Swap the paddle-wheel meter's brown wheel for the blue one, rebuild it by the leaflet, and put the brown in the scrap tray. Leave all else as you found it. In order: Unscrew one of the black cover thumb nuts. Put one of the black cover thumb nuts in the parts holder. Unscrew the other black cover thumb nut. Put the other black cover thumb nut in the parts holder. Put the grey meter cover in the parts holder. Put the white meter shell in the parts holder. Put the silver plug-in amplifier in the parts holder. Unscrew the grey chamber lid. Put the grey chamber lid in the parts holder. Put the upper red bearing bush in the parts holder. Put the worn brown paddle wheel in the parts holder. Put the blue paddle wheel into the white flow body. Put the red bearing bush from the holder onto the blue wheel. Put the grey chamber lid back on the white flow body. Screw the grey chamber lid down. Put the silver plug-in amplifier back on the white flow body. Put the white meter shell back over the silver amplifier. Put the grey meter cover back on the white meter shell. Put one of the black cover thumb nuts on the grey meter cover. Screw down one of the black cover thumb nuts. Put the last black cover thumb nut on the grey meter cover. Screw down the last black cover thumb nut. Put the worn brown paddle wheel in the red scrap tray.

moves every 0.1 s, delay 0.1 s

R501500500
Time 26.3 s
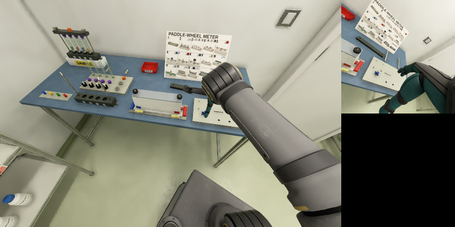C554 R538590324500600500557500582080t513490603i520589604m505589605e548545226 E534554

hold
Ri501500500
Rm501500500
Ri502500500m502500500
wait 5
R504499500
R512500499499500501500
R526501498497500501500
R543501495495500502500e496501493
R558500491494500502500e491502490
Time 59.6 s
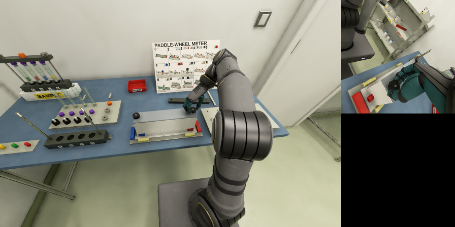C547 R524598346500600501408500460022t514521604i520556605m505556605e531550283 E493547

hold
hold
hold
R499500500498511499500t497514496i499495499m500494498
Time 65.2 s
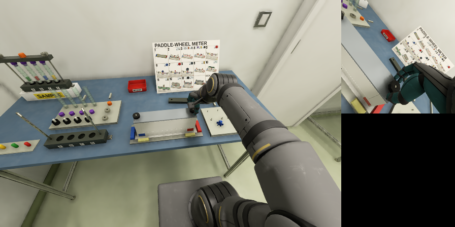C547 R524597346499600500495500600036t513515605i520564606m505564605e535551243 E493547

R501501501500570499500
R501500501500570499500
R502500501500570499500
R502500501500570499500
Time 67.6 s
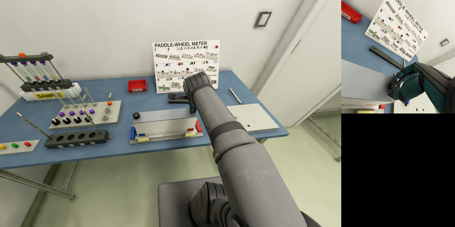C547 R524597346499600500517501599022t513522605i520557606m505558605e534551242 E493547

R501500501500431500500
R501500502500431500500
R500500502500430500500
R500500502500430500500
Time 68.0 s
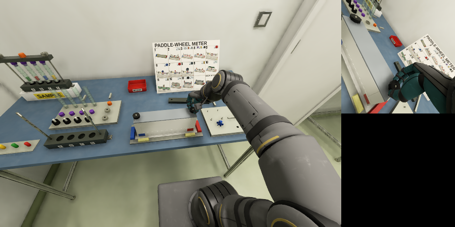C547 R524597346500600499440501580022t513522605i520556605m505558605e545549251 E493547

R500500502500430500500
R500500502500430500500
R500500502500431500500
R499500502500441501500
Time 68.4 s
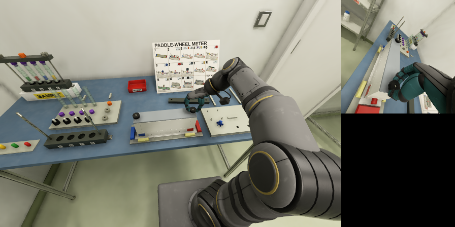C547 R524597346501600501400501501022t513522605i520556605m505557605e537548272 E493547

R499501501499456501500t500515496i499493498m500494498
R499500501499484500500t500505499i500498500m500498500
R499500501499510500500t499500500i500501500m500501500
R500500501499538499500t499499500i500501500m500502500
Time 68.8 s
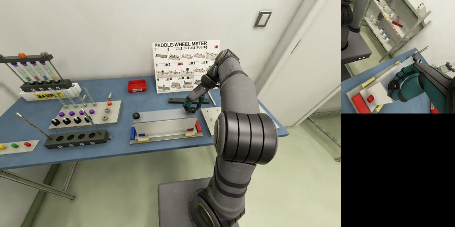C547 R524597346500600501406500467024t514521605i520557606m506557605e532549281 E493547

R500500500499555500500t499499500i499502500m500503500
R500500500499566500500t499498500i499502500m500503500
R500500499500569500500t500495500i500506500m500506500
R500499500500570500500t500495499m500504500
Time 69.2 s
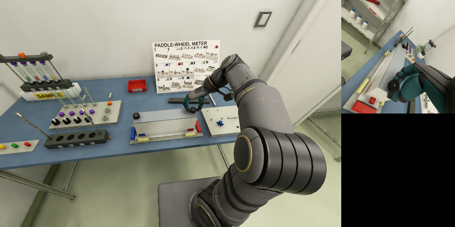C547 R524597346500600500404500529029t513518605i520559606m506560605e543548262 E493547

R500499500500569500500t500497499
R500498500501569500500
R500499500501570499500
R500499501501570499500
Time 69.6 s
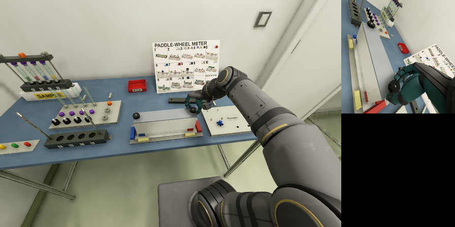C547 R524597346500600499455501590037t513515604i520564606m506564605e543550245 E493547

R500500501500570499500
R500500502500569499500i500499500
R501500501500570499500
R501500502500570499500
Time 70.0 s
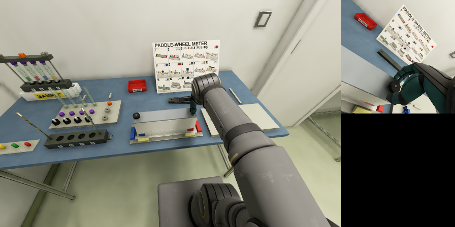C547 R524597346500600499535501594037t513515604i520564606m506564605e529550245 E493547

R501500502501570499500
R501500501500570499500
R501500501500568499500t500502501i500496500m500497500
R501499501500558500500t500505501i500494500m500495500
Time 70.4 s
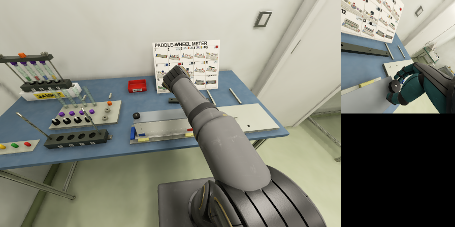C547 R524597346500600500592500538036t513515604i520563606m506564605e528547263 E493547

R501500501500543499500t500505500i500493499m500495500
R501500500500516499500t500505500i500493500m500495500
R501500500499489500500t500506500i500498500m500495500
R500500499499462500500m500500499
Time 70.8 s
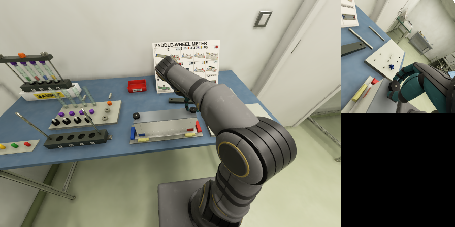C547 R524597346500600500600500499025t513520605i521557606m506559606e532548273 E493547

R500500500499444501500t500503499i499496499m500498499
R500500500500434500500t500510497i499492498m500495498
R501499500500431500500t500516495i498488497m500491498
R501499500501430500500t500518494i498488496m500490497
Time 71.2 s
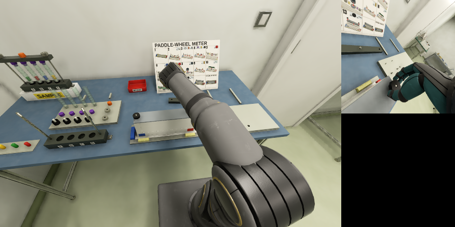C547 R524597347500600499584501555023t514521605i520557606m505558605e525549253 E493547

R501499500501430500500t500518494i498488496
R501499500501430501500
R501499501501430501500
R501499501500430501500i498489497
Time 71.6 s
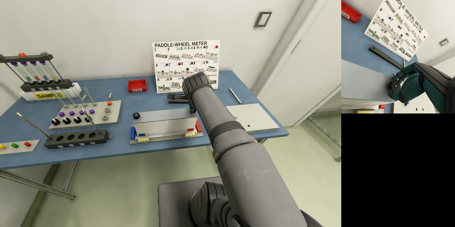C547 R524597346500600499517501598022t513522604i520556605m506557605e534551243 E493547

R501499501501430500500
R501499501500430500500
R501499502501430501500
R501500502500430501500
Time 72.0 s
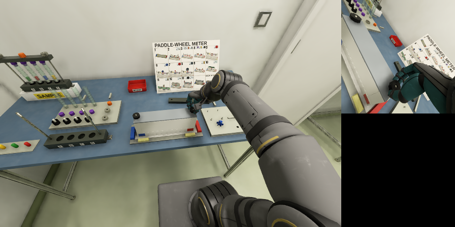C547 R524597346501600499440501580022t512522604i520556605m506557605e545549251 E493547

R500500502500430501500
R500500502500430501500
R500499502500432501500
R500500502500441501500
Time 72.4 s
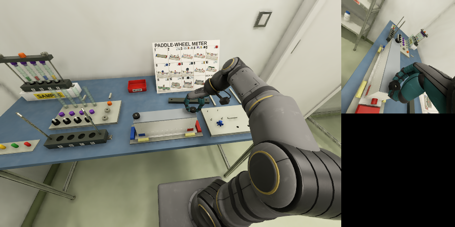C547 R524597346501600500400501500022t513521604i520555605m506557605e537548273 E493547

R500500502500455501500
R500501502500473500500
R500500501500487500500
R499500501
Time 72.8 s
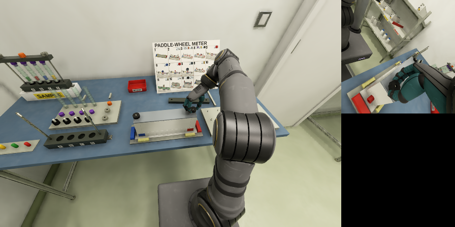C547 R524597346500600500408500461022t513521604i520556605m506557605e531550283 E493547

hold
hold
R500499501
R500497501
R500494501
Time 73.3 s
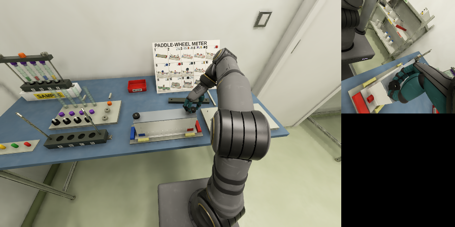C547 R524597346500600500409500460022t513521604i520555605m506557605e530550283 E493547

R500492502
R500492501t500518495i499490497
R500492501t500519494i499489497m499492497
R500493501
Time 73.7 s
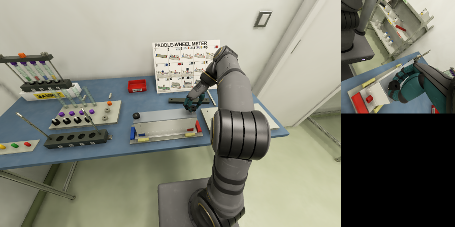C547 R524595346500600500409500460022t513521604i521555605m506557605e531550283 E493547

R500493501t501517495i498491497
Rt501516496i498492498m500493498
Rt502513497i498493498m500494498
hold
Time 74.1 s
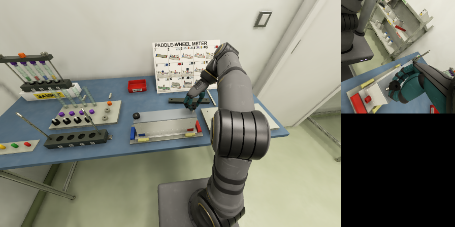C547 R524593346500600500408500460022t512521604i521555605m505557605e531550284 E493547

hold
hold
R502500501500503500500
R504499501500507500500
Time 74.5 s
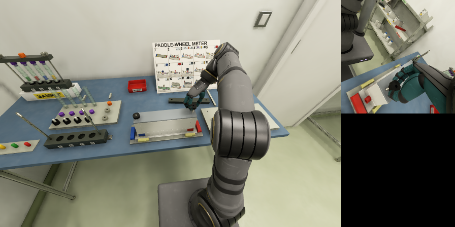C547 R524593346500600500408500460023t512521604i520555605m505557605e531550283 E493547

R507499501500512500500
R509499501500516500500
R510499502500519500500
R511499502500521500500
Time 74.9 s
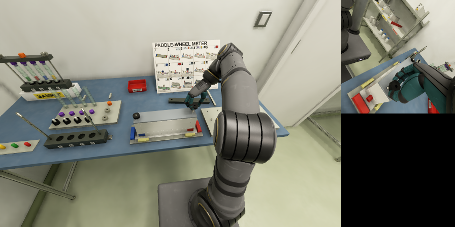C547 R526593347500600500404500473023t512521604i520555605m505557605e533549280 E493547

R512499503500523500500
R512499502500523500500
R512499503500524500500
R512498502500523500500
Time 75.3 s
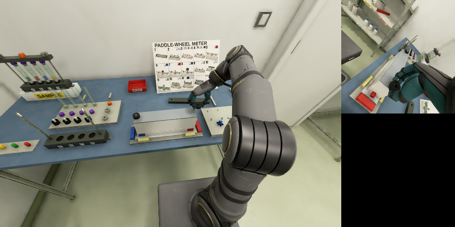C547 R530592347500600500400500500023t512521604i520555605m505557605e536548275 E493547

R512498502500523500500
R512499502500523500500
R512499503500523500500
R512499503500523500500
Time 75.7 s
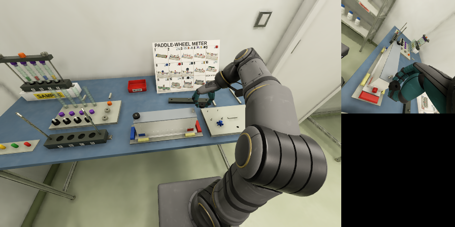C547 R534592348500600500404500527023t512521604i520555605m505557605e540547268 E493547

R512498503500523500500
R512498502501524500500
R512499502501524500500
R512499502501524500500
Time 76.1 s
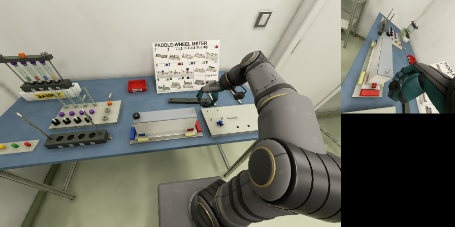C547 R538592349500600500415500553023t512521604i520555605m505557605e543548261 E493547

R512499503500523500500
R512499503500523500500
R512500503500523500500
R512500502500523500500
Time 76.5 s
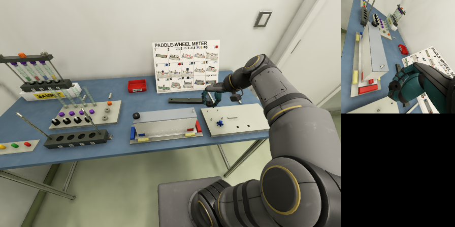C547 R542591349500600500433500574023t512521604i520555605m505557605e545548255 E493547

R512500502500523500500
R512500503500523500500
R515501503500521500500
R521503504500518500500
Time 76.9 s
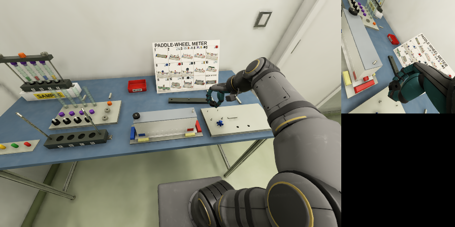C547 R546591350500600500455500590023t512521604i520555605m505557605e544549251 E493547

R535508507
R549512509500503500500
R560517512500497499500
R564519512500495499500t502516496i498491498
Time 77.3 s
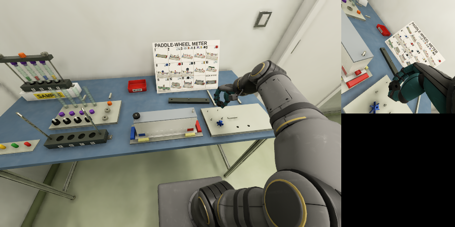C547 R561595353499600500465500594023t512521604i520555605m505557605e543548257 E493547

R564520512500495499500t502518495i498491497m500493497
R564520511500495499500t502520494i498490497m500492497
R563520511500495499500
R562522511501494499500
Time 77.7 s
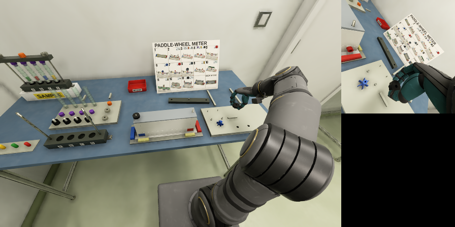C547 R583602356500600499460500591022t512521604i520555605m505557605e540549280 E493547

R552528510501490500500
R540534507501486500500
R523536504500483500500
R511533502500484500500
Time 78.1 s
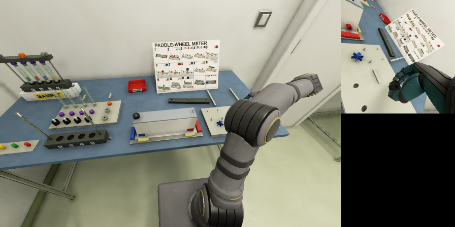C547 R597611358500600500449500586022t512521604i520555605m505557605e548558299 E493547

R503529501500489500500
R500525500500494499500t502516496i499491498m500493498
R499519500t502513497i499492498m500495499
R500514500
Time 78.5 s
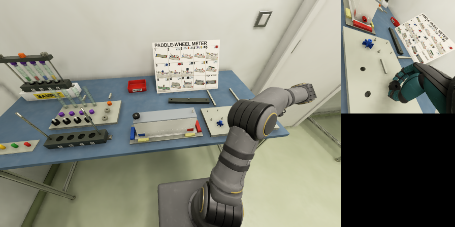C547 R599621359500600500438500579022t513521604i521555606m505557605e550561302 E493547

R500508500m500494498
R500504500
hold
R500500501
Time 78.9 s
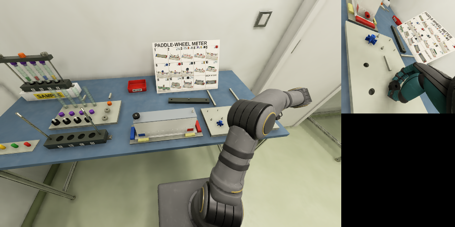C547 R599624359500600500438500579022t513521604i521555606m505557605e550562302 E493547

hold
hold
R500500500
Rt500511498i499494499m500496499
Rt500504499i500498499m500499499
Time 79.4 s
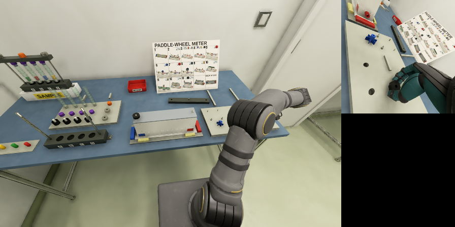C547 R599624359500600500438500579023t513521604i521555606m505557605e550562302 E493547

Rt500499500i500501500m500501500
Rt500499500i500501500m500501500
Rt500498500i500502500m500502500
Rt500498500i500503500m500503500
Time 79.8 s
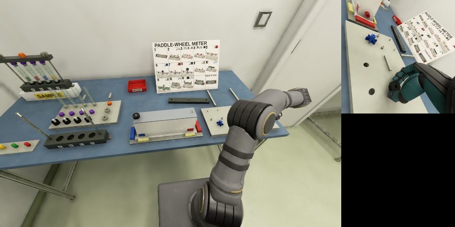C547 R599624359500600500438500579026t513519605i521557606m505559605e550562302 E493547

Rt500495500i499508500m500506500
Rt500495500i499508500m500506500
Rm500504500
Ri500502500
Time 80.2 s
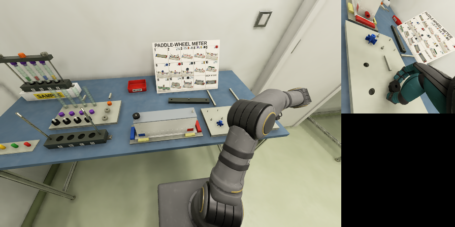C547 R599624359500600500438500579038t512514605i520565606m505565605e550562302 E493547

R500498500
R500490500500502501500
R499480500500505501500e494495496
R493467500500507500500i500501499
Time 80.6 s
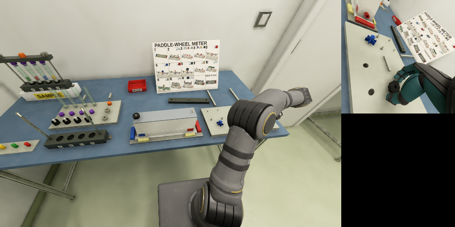C547 R599621359500600500440500580039t512514605i520565606m505565605e550561302 E493547

R483459498500508500500
R468457496500507500500
R454460493500505500500
R444464492500503500500
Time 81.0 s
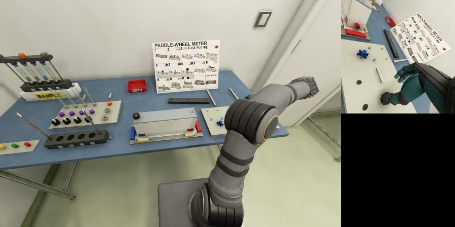C547 R590608358500600500447500585039t512513605i520566605m505565605e543554292 E493547

R440466491500502500500
R440468491500502501500
R440469491500502501500
R440472492500503501500
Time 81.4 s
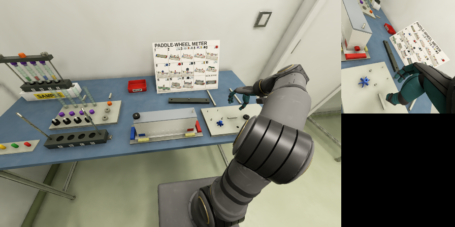C547 R567595354500600500450500586039t512513605i520566605m505565605e541547269 E493547

R440475492499505500500
R444482492499511500500
R449488493500517500500
R453493493500522501500
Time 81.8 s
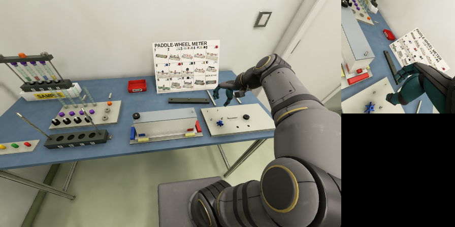C547 R550590352501600500459501591039t512513605i520566605m505565605e544549254 E493547

R454496494500524501500
R454498494500524501500
R453500494500524501500
R453500494500524501500
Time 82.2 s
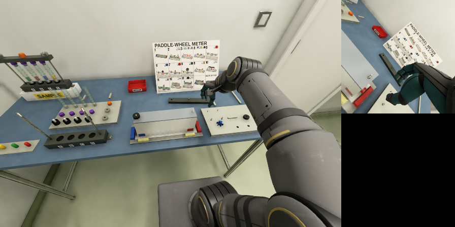C547 R534588350500600500486500599039t512513605i520566605m505565605e541550246 E493547

R453500494500525500500
R454500494500525500500
R454500494500524500500
R453500494500524501500
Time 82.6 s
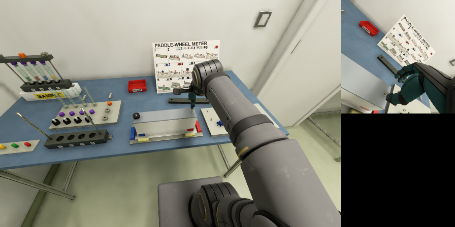C547 R516588347501600500518500598039t512513605i520566605m505565605e535550245 E493547

R453500494500524501500
R453500494500524501500
R454500494500524501500
R454500494500524501500
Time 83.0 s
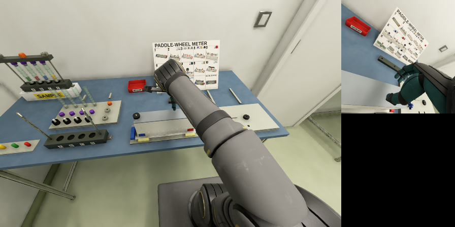C547 R502589345500600500542500591039t512513605i520566605m505565605e531548251 E493547

R454500494500524500500
R454500494500524500500
R454500494500524500500
R454500494500524501500
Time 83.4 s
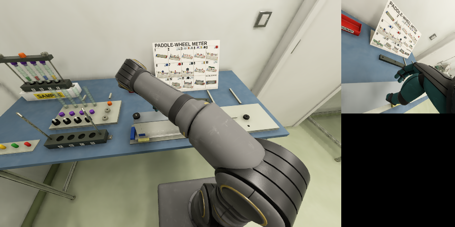C547 R486588342501600500566499575039t512513605i520566605m505565605e529547269 E493547

R454500494500524501500
R456500494500523501500
R459502495500521500500e457525538
R467505495500518500500e455520514
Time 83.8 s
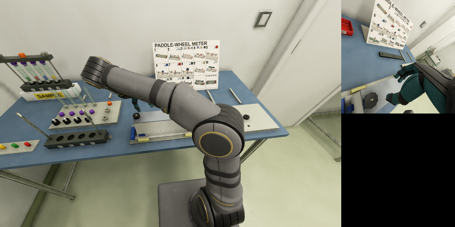C547 R469588340500600500585500552039t512513605i520566605m505565605e520554290 E493547

R474508496500514500500e459514496
R485509497500508500500e474507491
R493510499
R499509500
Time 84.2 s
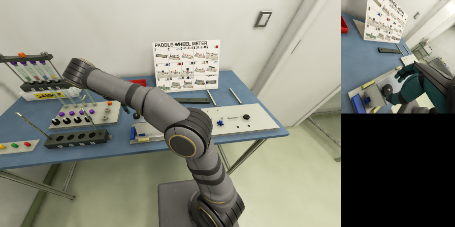C547 R464591339500600500590500544039t512513605i520566605m505565605e509558289 E493547

R501506501
hold
hold
R501500500
hold
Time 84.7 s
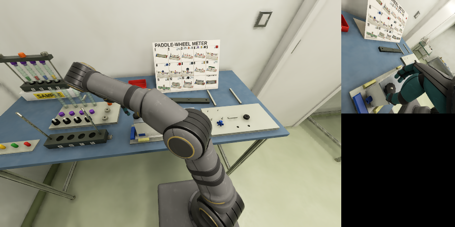C547 R463593339500600500590500544039t512513605i520566605m505565605e509558288 E493547

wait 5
R502499501
hold
hold
hold
R501505500
R501511500
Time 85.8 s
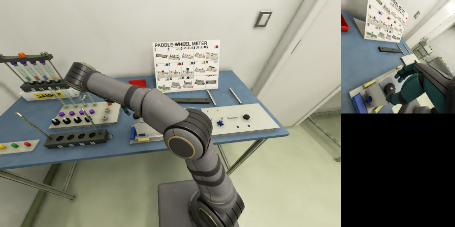C547 R464593339500600500590500544039t512513605i520566605m505565605e510557288 E493547

R502513500
R502511500
R502507501
R501504501
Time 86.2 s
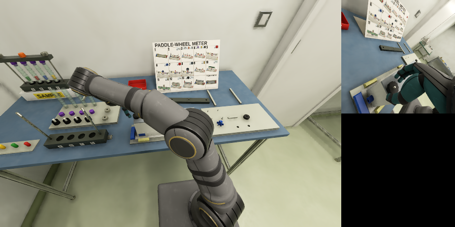C547 R464597339500600500590500544039t512513605i520566605m505565605e510557288 E493547

hold
hold
R501500500t500503500i500498500m501497500
Rt500505500i500495500m501495500
Rt500505500
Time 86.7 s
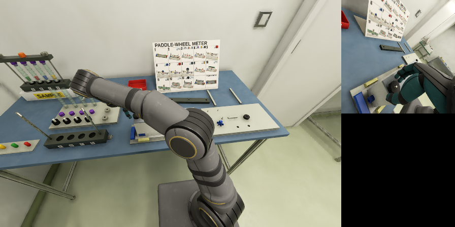C547 R464598339500600500590500544037t513514605i520565605m505564605e510557288 E493547

Rt500505500i500496500m500495500
Rt500505500i500496500m500495500
Ri500496500m500495500
Rt500499500m500497500
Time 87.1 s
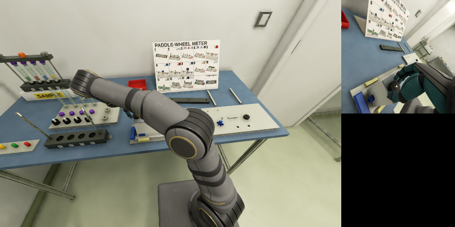C547 R464598339500600500590500544026t513519605i520559605m506558606e510557288 E493547

Ri500496501m500500499
Ri500496500
Ri500495500
Ri500494500
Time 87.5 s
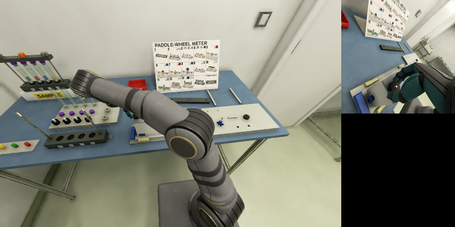C547 R464598339500600500590500544026t513518605i520555605m506558605e510557288 E493547

Rt500507499i499497499m499498500
Rt501511498i499496498m499496499
Ri499496498
Rt501512497i499494498m500495498
